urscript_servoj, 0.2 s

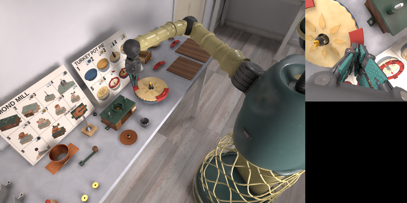R joints 113 87 77 116 -85 -98 -40, 564 -543 972, 0 0 -100, 93 -36 0, 4. Torso joints 570. Base. Camera 783 336 1822, -23 -62 -75, -94 35 0
servoj([1.9670, 1.5189, 1.3398, 2.0210, -1.4850, -1.7138, -0.6995])
rq_move(245)
set_torso([0.570])
set_base([0.000, 0.000, 0.0000])

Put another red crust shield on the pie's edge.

servoj([1.9643, 1.5230, 1.3348, 2.0218, -1.4906, -1.7068, -0.7025])
rq_move(255)
set_base([0.000, 0.000, 0.0005])
